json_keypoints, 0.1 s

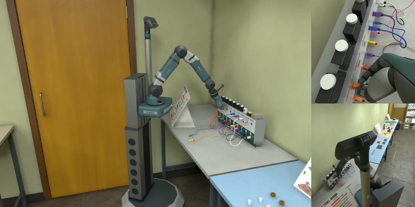R 526 302 158, 16 75 -64, 37 -65 -66, 0, tips 13 38 123, 16 58 125, 7 45 63. Base. Camera 742 -1708 812, -36 89 -30, 93 36 -3
{"arm": {"points": [506.3, 212.7, 234.7, 522.3, 309.0, 164.3, 529.7, 296.0, 151.0], "thumb": [12.8, 37.6, 122.8], "index": [15.8, 57.9, 125.1], "middle": [6.7, 45.2, 62.6]}, "base": [0.0, 0.0, 0.000]}

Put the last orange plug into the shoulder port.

{"arm": {"points": [508.9, 214.3, 233.7, 524.9, 311.3, 164.0, 532.9, 297.4, 149.8], "thumb": [12.8, 34.6, 122.8], "index": [15.9, 60.9, 125.1], "middle": [6.6, 45.2, 63.3]}, "base": [-0.1, 0.0, 0.000]}
